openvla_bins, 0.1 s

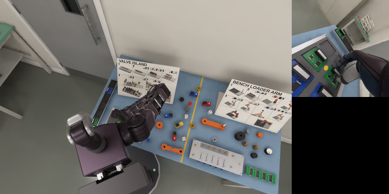R -193 143 1281, 16 24 96, -95 -23 21, 22, tips 13 23 104, 20 59 105, 5 56 105, -8 35 53, -18 33 49. Base. Camera 2076, -3 -41 -91

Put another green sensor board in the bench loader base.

124 118 123 128 128 128 75 128 128 128 128 126 127 128 128 128 128 128 128 128 128 128 128 128 128
